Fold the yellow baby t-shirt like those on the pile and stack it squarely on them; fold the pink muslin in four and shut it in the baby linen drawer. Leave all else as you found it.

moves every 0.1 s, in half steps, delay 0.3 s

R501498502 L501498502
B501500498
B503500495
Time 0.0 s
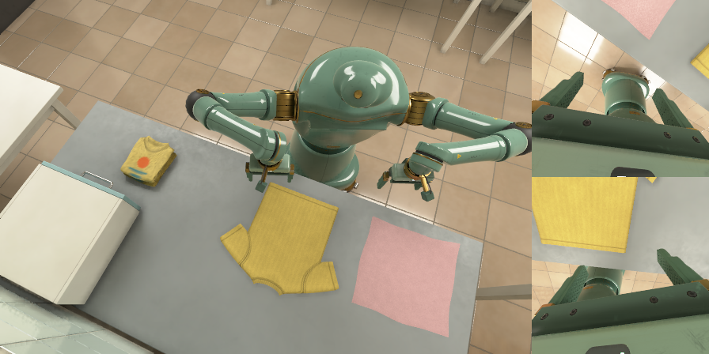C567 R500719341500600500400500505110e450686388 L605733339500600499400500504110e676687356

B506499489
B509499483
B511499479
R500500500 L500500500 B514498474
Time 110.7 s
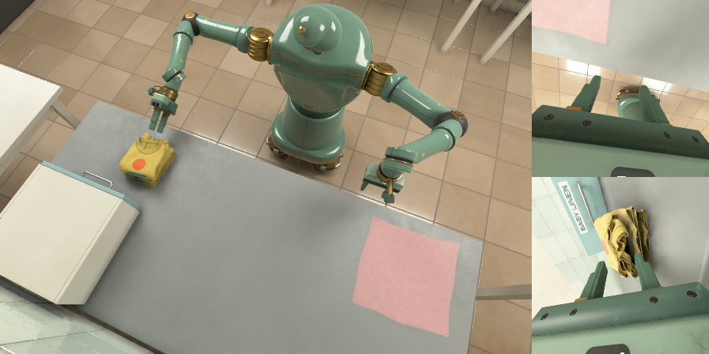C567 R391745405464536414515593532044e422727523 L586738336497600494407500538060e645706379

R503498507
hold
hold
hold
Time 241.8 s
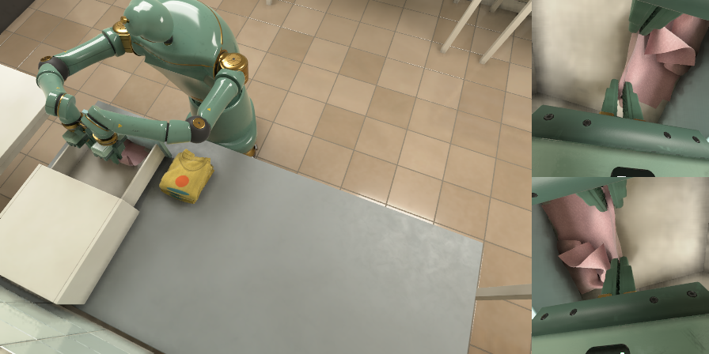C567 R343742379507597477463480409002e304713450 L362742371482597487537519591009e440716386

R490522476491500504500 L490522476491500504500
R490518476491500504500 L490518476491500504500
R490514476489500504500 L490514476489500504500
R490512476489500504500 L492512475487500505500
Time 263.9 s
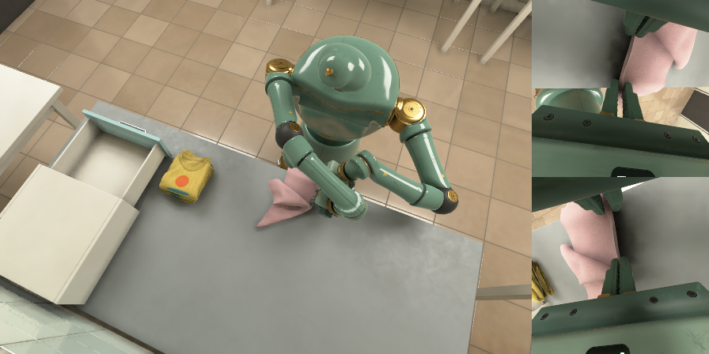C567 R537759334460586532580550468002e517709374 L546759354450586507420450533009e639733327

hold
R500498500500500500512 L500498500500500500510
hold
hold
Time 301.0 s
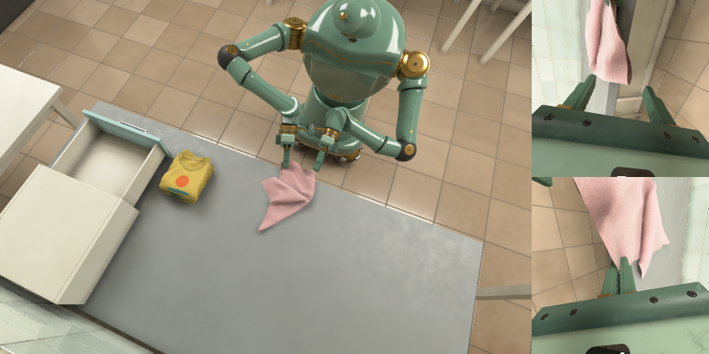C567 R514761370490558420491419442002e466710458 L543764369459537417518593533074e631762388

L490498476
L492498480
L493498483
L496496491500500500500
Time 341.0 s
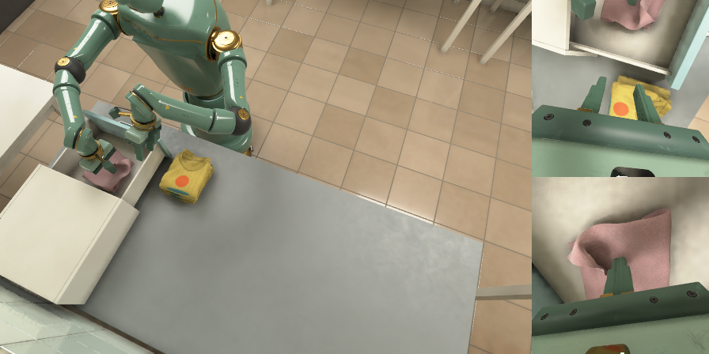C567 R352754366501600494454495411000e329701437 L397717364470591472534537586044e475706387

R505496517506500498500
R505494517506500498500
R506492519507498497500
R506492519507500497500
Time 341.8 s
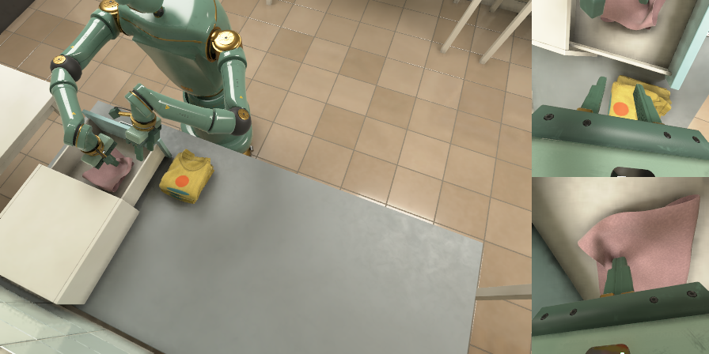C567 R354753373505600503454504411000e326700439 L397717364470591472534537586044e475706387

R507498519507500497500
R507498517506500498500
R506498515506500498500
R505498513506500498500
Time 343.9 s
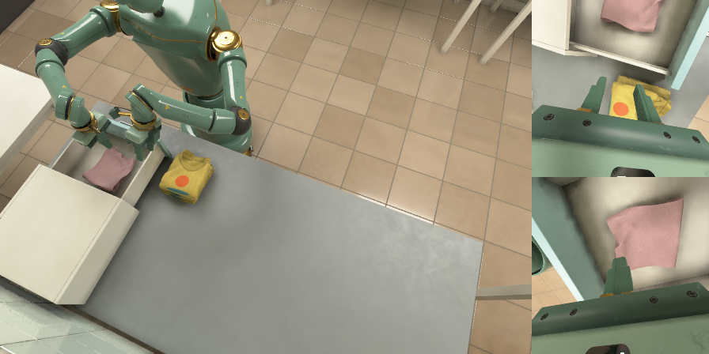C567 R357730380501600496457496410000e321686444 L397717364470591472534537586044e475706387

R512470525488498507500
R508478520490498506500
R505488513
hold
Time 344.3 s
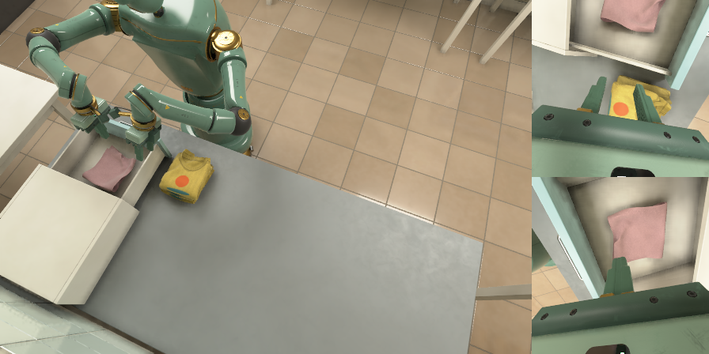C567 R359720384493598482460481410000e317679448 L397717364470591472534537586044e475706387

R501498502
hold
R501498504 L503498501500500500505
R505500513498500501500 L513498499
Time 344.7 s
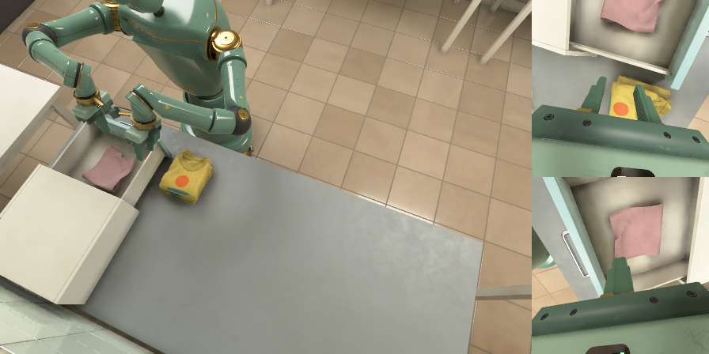C567 R360717387491597477462476411000e316677449 L397717364470591472534537586044e475706387

R509500522496500501500 L525500497501500502500
R512498530494500502500 L538500493503500501500e528512506
R514498535493500503500 L546502490504500500507
R516500541491500504500 L552504490
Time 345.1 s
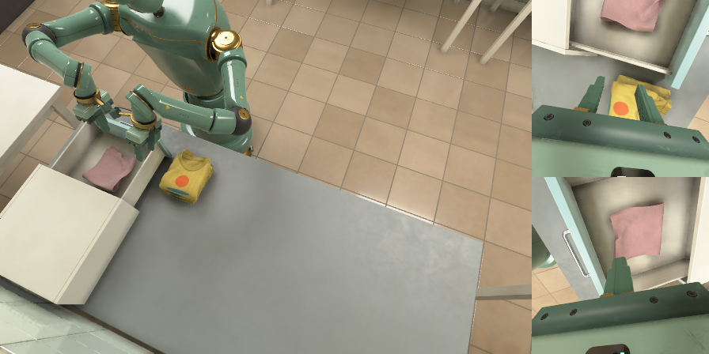C567 R360717387491597477462475411000e315677450 L398717364470591472534537586049e476706387

R517502543491500504500 L556504489504500500506
R519502542491500504500 L559504487
R520504544491500506500 L561506486504502500506
R518512546493500505500 L561510486506502500500
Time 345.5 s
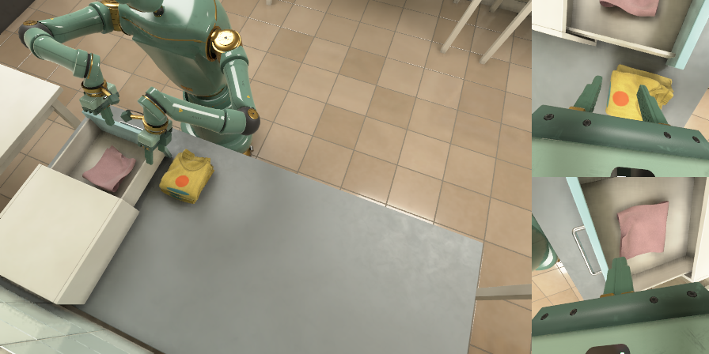C567 R363717395489595471462469413000e312677452 L408718362470592474534536587056e484709389

R518524546494500502500 L562512484508500499505
R517540543496500501500 L560514483508500499500e536514516
R517554538496500501500 L558518483508502499506e532516515
R514560529496500501500 L556524484510502498500e530514516
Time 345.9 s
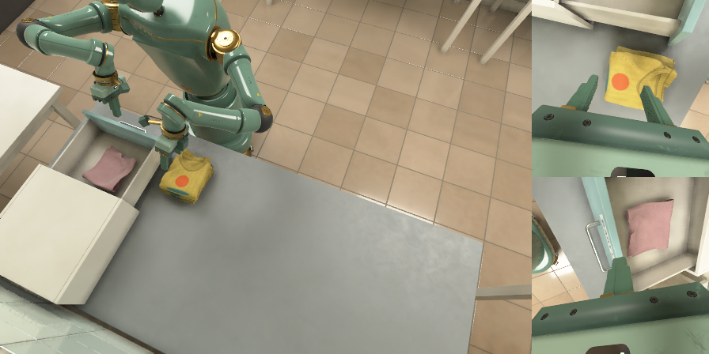C567 R368719405485592464463461415000e310677453 L422720358469593478534532588073e496711393

R509560522 L552524486510500498505
R507558517498500501500 L549526487510502498500
R505556513 L544528487508502499503
R503552507 L538526487506500500500
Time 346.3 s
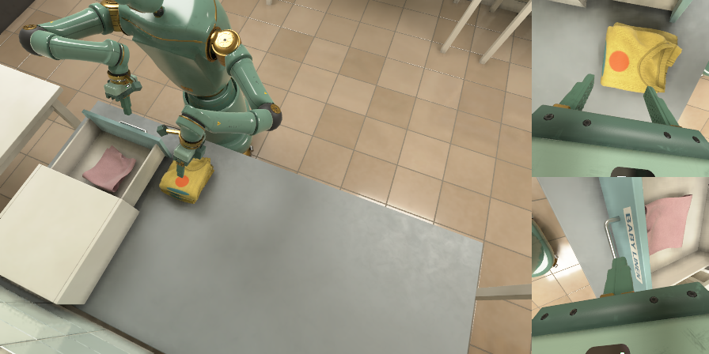C567 R371729411484591461464458417000e310681451 L433723355469594484535527590079e501713396

R502548506 L535524490506500500503
R502540506 L527520492506500500500
R501532504 L521516494
R501518502 L512510497502500499500
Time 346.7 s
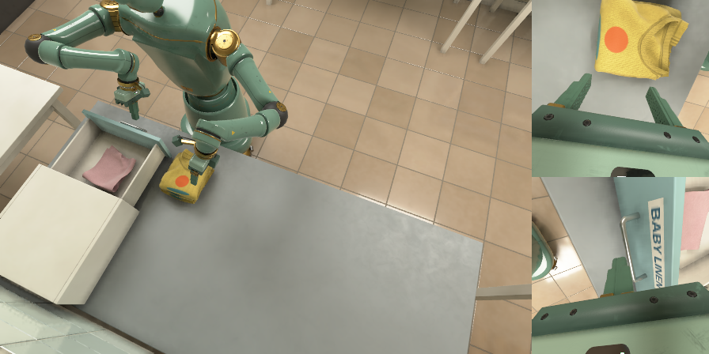C567 R372742414484590461464457417000e310688449 L443729352469595490536521591087e506715399

hold
hold
hold
R496500495
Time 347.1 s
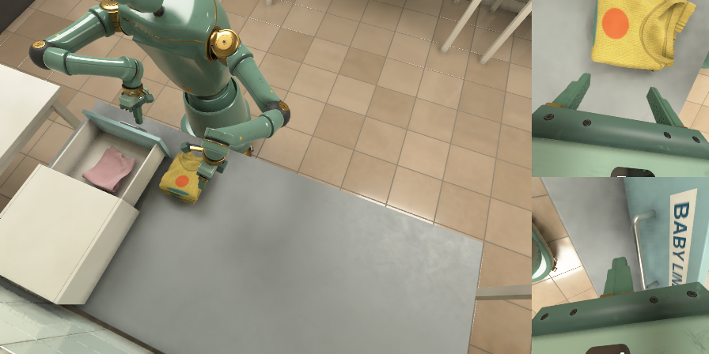C567 R372749414484590461464457417000e310692448 L447733350469595494536518591090e508717400

R493502488
R491502482
R490502480
R490502476
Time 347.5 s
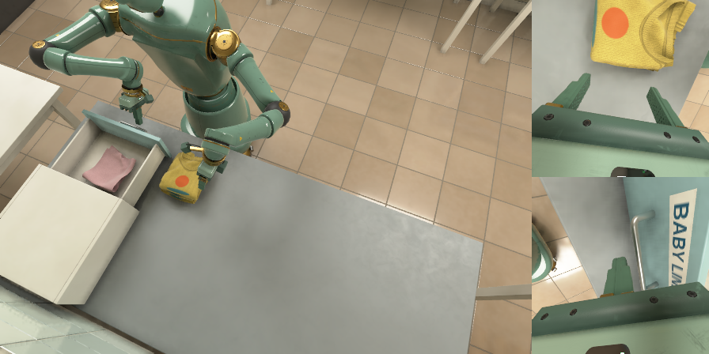C567 R371749413484590461464457417000e310693448 L447733350470595494536518591090e508717400

R489500472
R485498467
R483498464
R483500462
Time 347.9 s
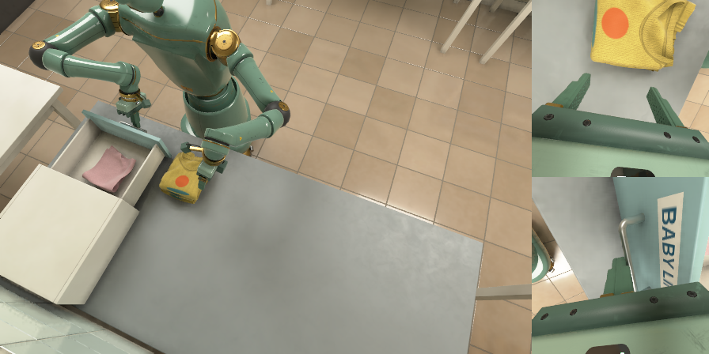C567 R369750409484591461464458417000e309694448 L447733350470595494536518591090e508717400

R482500460
R481498458
R480498456
R480498456
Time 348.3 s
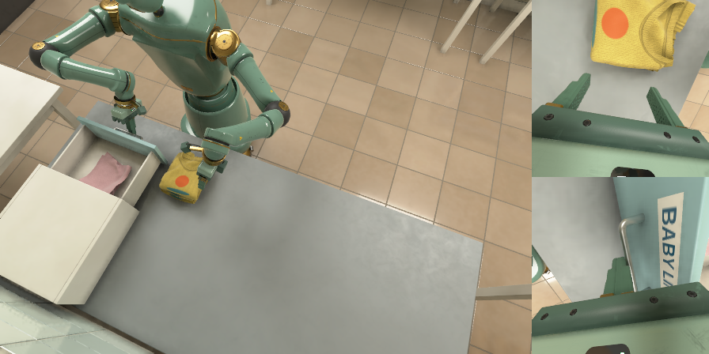C567 R366750401484591461464458417000e308695449 L447733351470595494536518591090e508717400

R480500456
R480500456
R480498454
R480498454
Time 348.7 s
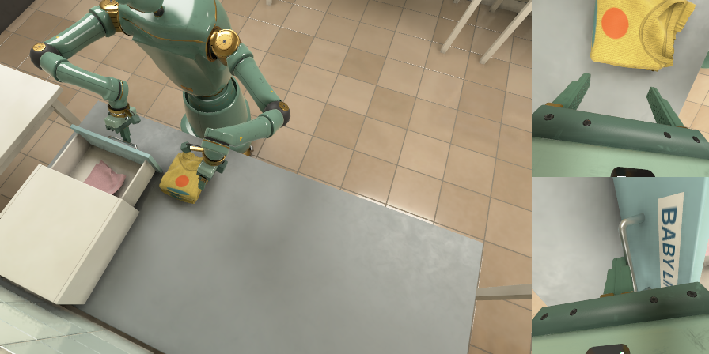C567 R362750392484591461464458417000e308696449 L447733350470595494536518591090e508717400

R480498454497500499500
R480498456
R481498458
R482498460
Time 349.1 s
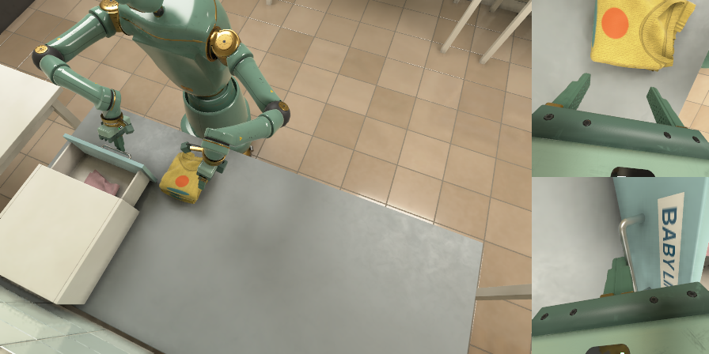C567 R358750383484591461464458416000e310697448 L447733350470595494536518591090e508717400

R482498460
R483498462
R483498464
R485498467
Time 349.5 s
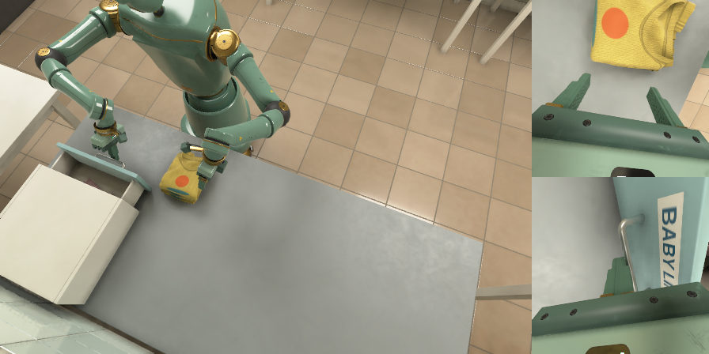C567 R354750374484591461464458417000e311698446 L447733350470595494536518591090e508717400

R485498467
R486498471
R488498475
R490498480
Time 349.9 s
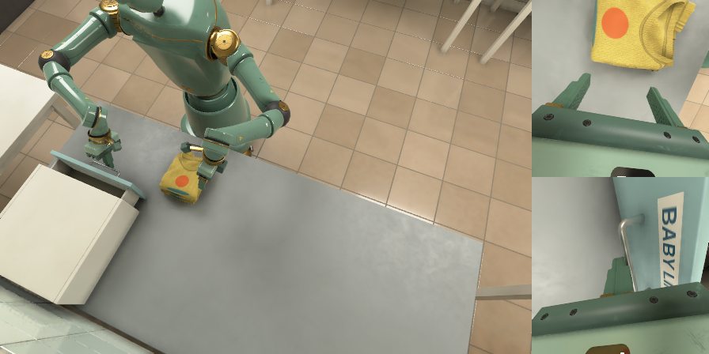C567 R350750367484591461464458417000e314699444 L447733350470595494536518591090e508717400

R493498483
R496498491
R499498496
hold
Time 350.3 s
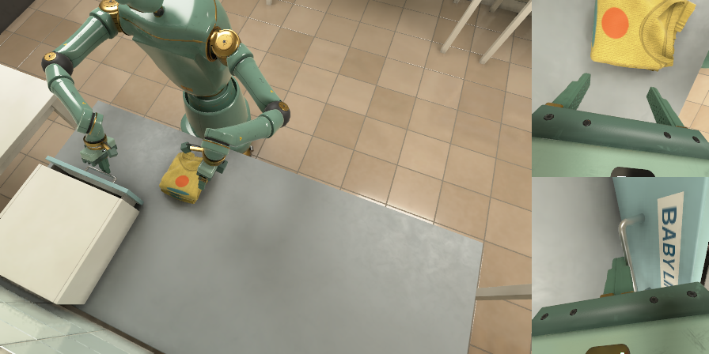C567 R348750362484591461464458417000e317700443 L447733350470595494536518591090e508717400

hold
R499498498
R498498494
R496498491
R496498489
R496498489
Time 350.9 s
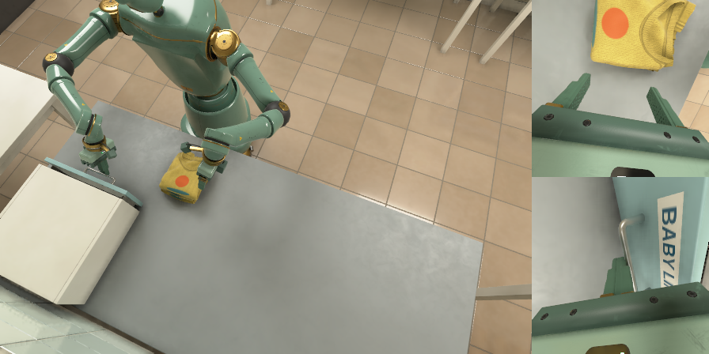C567 R348750360484591461464458417000e318700442 L447733350470595494536518591090e508717400

R496498491
R496498491
R497498493
hold
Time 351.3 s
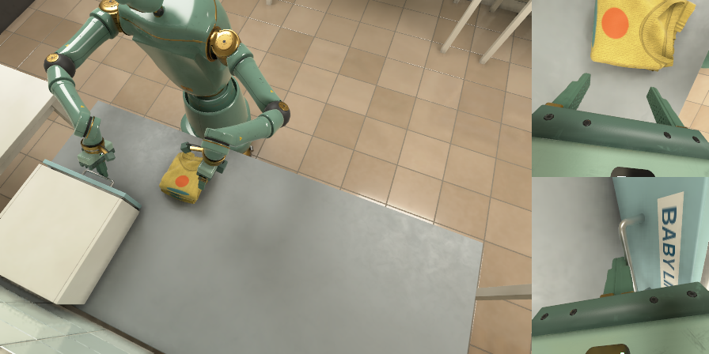C567 R347750358484591461464458417000e319701442 L447733350470595494536518591090e508717400

R499498498
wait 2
R504496516 L500504500502502499500
R509492533500500500514 L502512499
R512488547500500500506 L504516499504502499500
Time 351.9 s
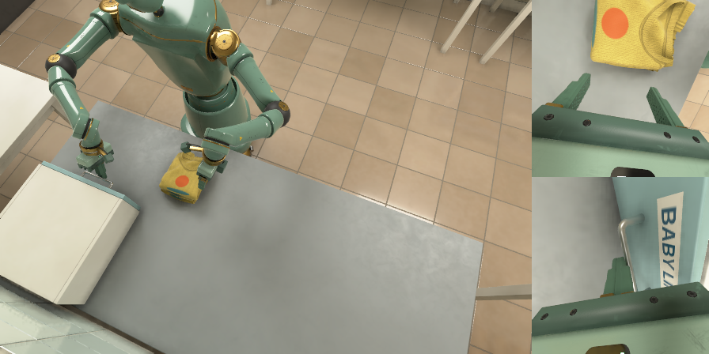C567 R346750357484591461464458417000e320701441 L447733351470595494536518591090e508717400

R511482554500500500507 L504520499506504498500
R504474559501500497500 L502526499506504498500
R496466560502498495512 L502530499505504496500
R486458563502498495500 L501530497505504496500
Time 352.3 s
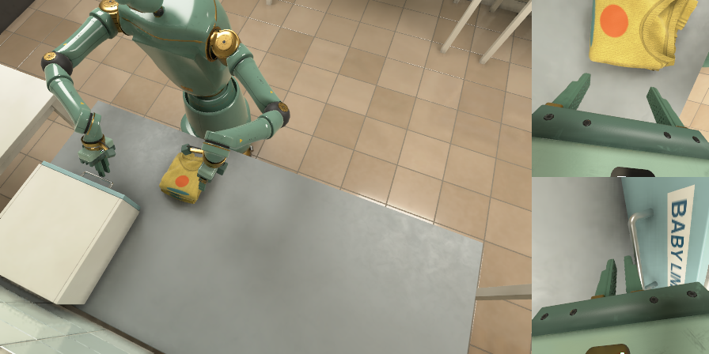C567 R348748362484590461464457417009e316699443 L447735350470595496538516591090e507718400

R479450566502500495513 L501532497507504497500
R475448568502500495500 L502536499507504497500
R473448569504498494511 L500540500505504496500
R473452569504498494500e457470554 L497540499505504496500e487524499
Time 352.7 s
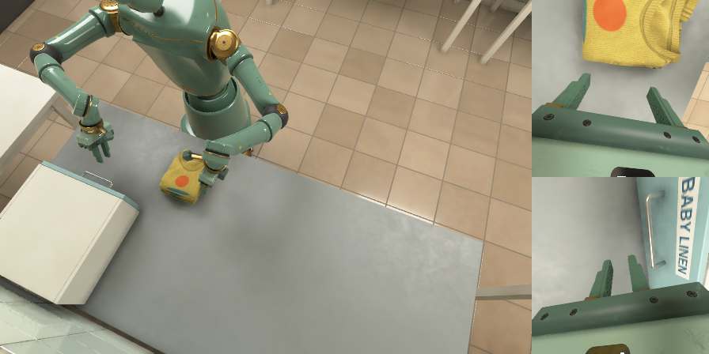C567 R347742374487591460464458417026e307695450 L448742349472596501541511591090e506720400

R475458566503498492509 L496540500e487526499
R478462563503498492500 L496536501504502499500
R478466558503498492507 L493534505504502499500
R478470554503500492500 L491530506
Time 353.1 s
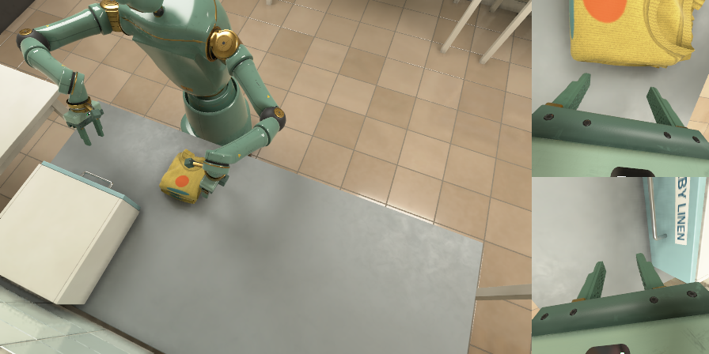C567 R341731388491592461463461416050e297689460 L447750349475597507544505590090e503723399

R480474547502500493504 L488524507502502499500
R483478539502498495500 L486518508
R487484531 L486514508
R492492518501500497500 L491508506
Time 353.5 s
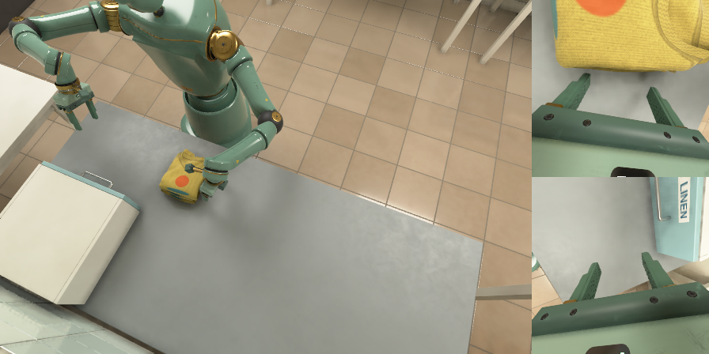C567 R337724400497593462461464415066e289687471 L446758349476597509545503589090e502728399

hold
hold
hold
L495498504
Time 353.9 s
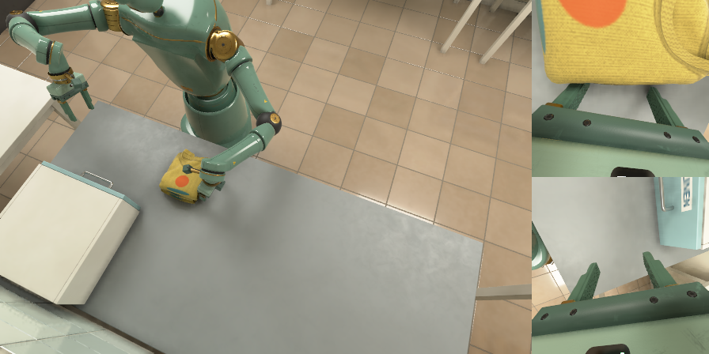C567 R334721407500593463461465415070e286687477 L443761351476597510546502589090e501730399

L490498506
L485498506
L485498506
L482498509
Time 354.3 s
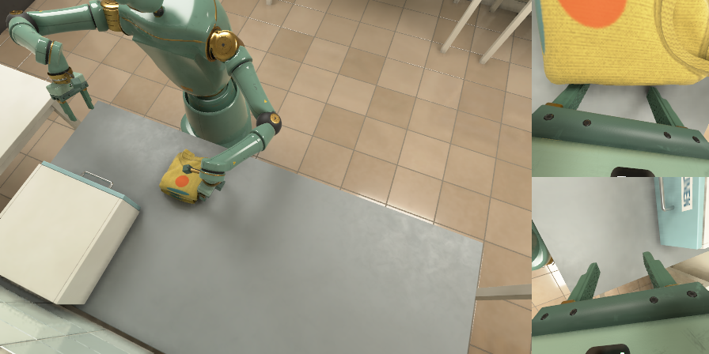C567 R334721407500593463461466415070e286687477 L443761351476597510546502589090e501730399

R501498502 L481498512
L477498511
L475500512
L473500513
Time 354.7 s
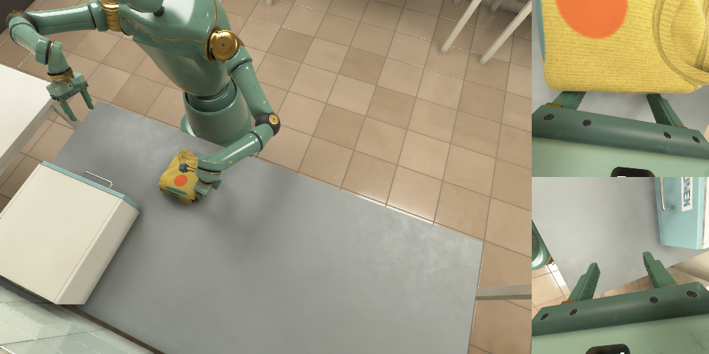C567 R334721407500593463461466415070e286687477 L440761352476597510546502589090e499730399

L473498513
L473498513
L471500514
L469500514
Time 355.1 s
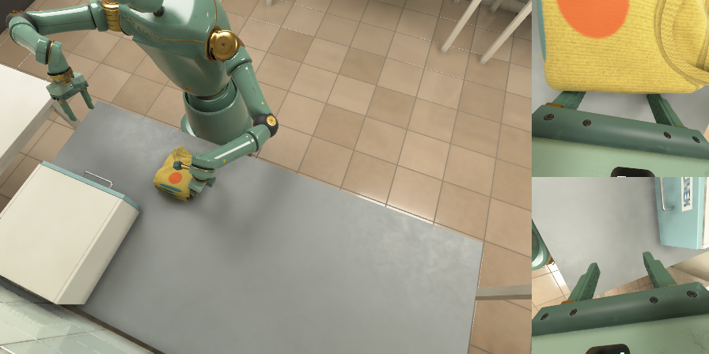C567 R334721407500593463461466415070e286687477 L434762355476597510546502589090e497730398

L469498514
L469498514e481510497
L467498515
L468500517
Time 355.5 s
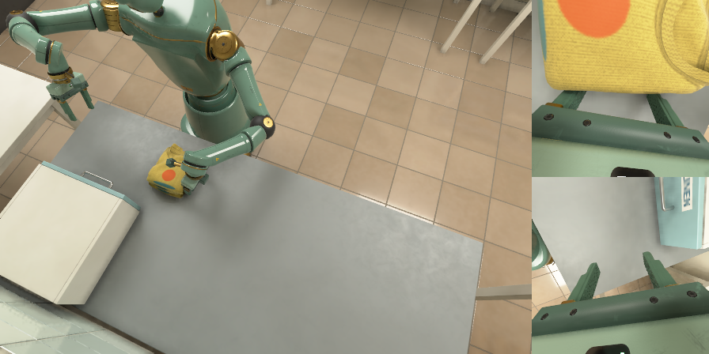C567 R334721407500593463461466415070e286687477 L428762357476597510546502589090e494731397

L468500517
L469498514
L469498514
L471498514
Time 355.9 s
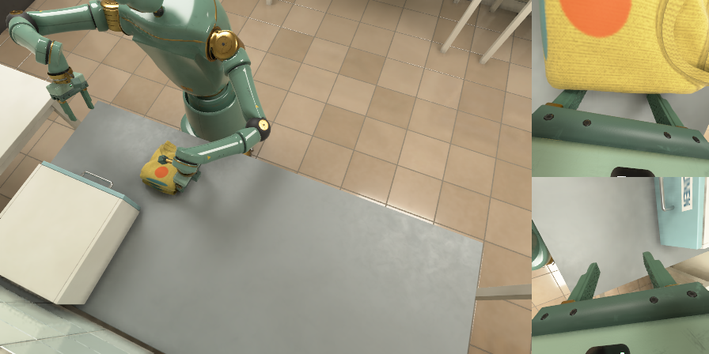C567 R334721407500593463461466415070e286687477 L421761360476597510546502589090e490732396

L471500514
L471500514
L471498514
L473498513
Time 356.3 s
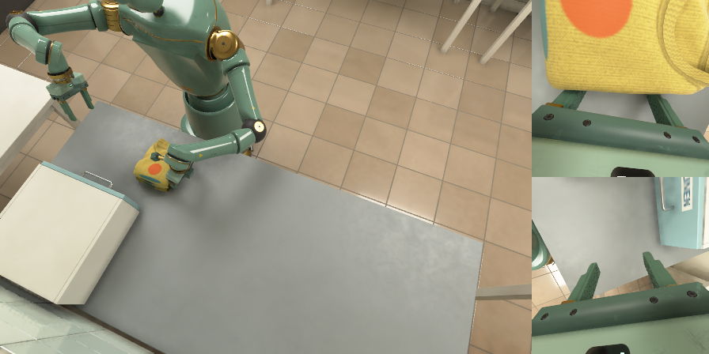C567 R334721407500593463461466415070e286687477 L415761363476597510546502589090e486732394

L475498512
L478498511
L480498510
L482500509
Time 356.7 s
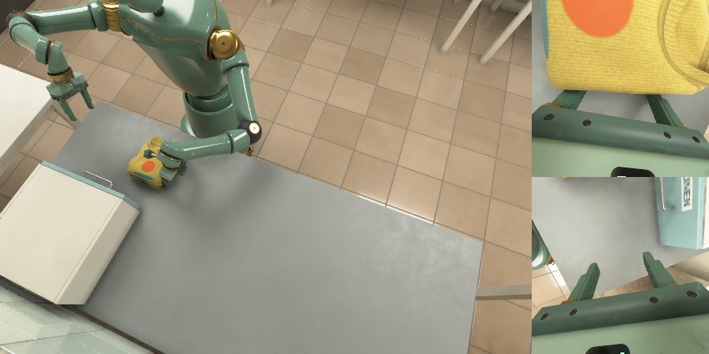C567 R334721407500593463461466415070e286687477 L409761366476597510546502589090e482733393

L482500509
L484500509
L488498507
hold
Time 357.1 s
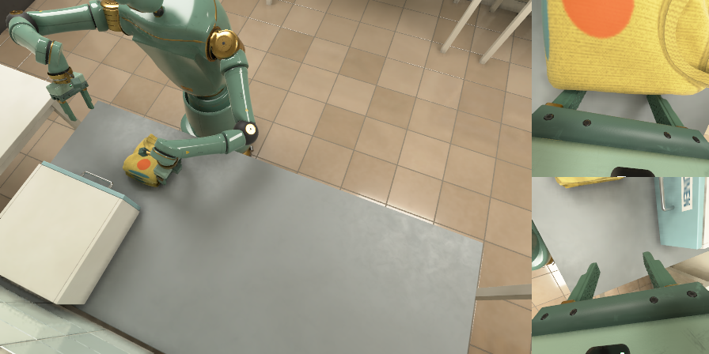C567 R334721407500593463461466415070e286687477 L404761368476597510546502589090e479733393

hold
hold
L517496493
L533492487e521500505
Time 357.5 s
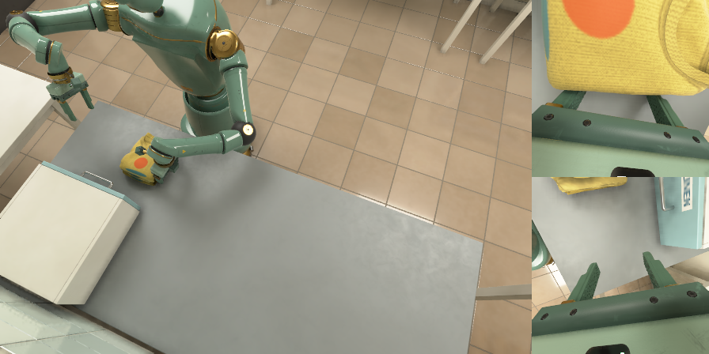C567 R334721407500593463461466415070e286687477 L402761369476597510546502589090e477733392

L543484483498498501500
L542474486494498500500
L541456488492498501500
L538440493492498501500
